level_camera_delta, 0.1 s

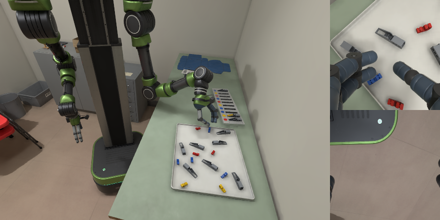R -531 824 777, 7 99 -13, 33 -15 -93, 126, tips 0 -75 146, 12 74 147, -12 74 147. L 248 559 629, 46 79 -40, -81 18 -56, 20, tips 0 19 145, 12 -18 147, -12 -18 147. Base. Camera 1476, 2 62 79, 100 -3 0

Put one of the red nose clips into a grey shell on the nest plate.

R500500500t500500500i500500500m500500500 L464514425514493528501i500500500m500500500 B500500500
